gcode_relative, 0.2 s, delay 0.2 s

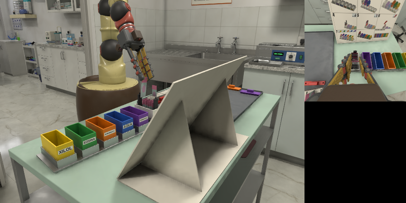R 378 -412 1047, 48 -36 -80, -44 -89 14, 25. Base. Camera 654 -1190 1226, -28 90 -32, 95 30 0

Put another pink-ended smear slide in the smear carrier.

G91 G1 X-0.5 Y-0.3 Z-16.7 A0.0 B0.0 C0.0 S17.3
